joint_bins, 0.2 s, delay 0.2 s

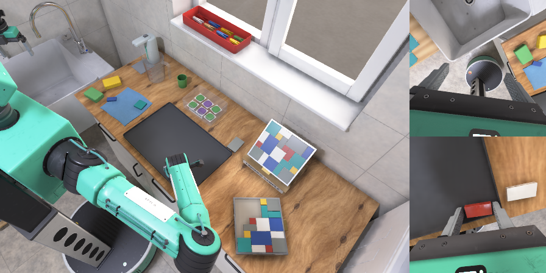R joints 52 95 -86 139 -115 65 72, 290 -411 19, 0 0 -100, -39 -92 0, 58. L joints 104 98 -79 123 -77 112 -116, 348 507 303, 0 0 -100, 59 -80 0, 110. Torso joints 697. Base. Camera -38 -731 1065, 48 29 -83, 52 -85 0

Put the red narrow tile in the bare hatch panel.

128 128 128 128 128 128 128 105 128 128 128 128 128 128 128 255 128 128 128 128
